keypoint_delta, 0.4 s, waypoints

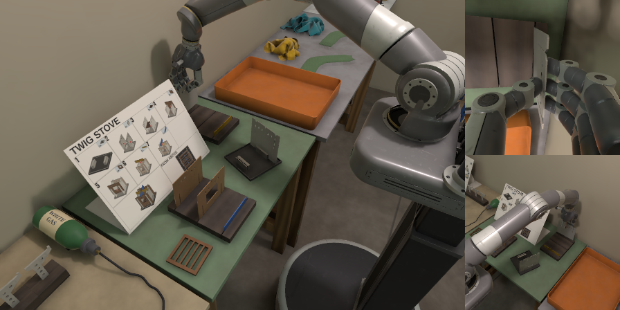R -180 648 1093, -18 98 11, -86 -21 47, 0, tips 0 -10 175, 30 8 178, 0 9 178, -30 9 178. Base. Camera 810, 0 68 73, 100 1 0

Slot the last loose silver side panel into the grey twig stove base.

R612483424505500486499502469t500520489i500488495m500487494r500489495 B500500500
